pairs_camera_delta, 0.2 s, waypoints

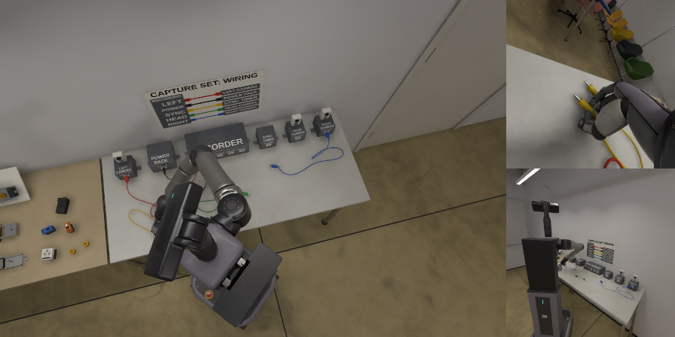R -415 296 1509, -2 38 93, -50 80 -34, 2, tips 15 28 89, 16 50 90, 6 36 61, -9 34 54. Base. Camera 1514, 1 -38 -93

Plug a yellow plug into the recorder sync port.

position x=+0 y=+0 z=+1 rotation rx=+0.1 ry=+0.0 rz=+0.0 grip=+5 thumb thumb_x=+0 thumb_y=-3 thumb_z=+2 index index_x=-1 index_y=+4 index_z=+2 middle middle_x=+0 middle_y=+0 middle_z=+1 ring ring_x=+0 ring_y=+0 ring_z=+0 | base forward=+0 left=+0 turn_left=+0.0
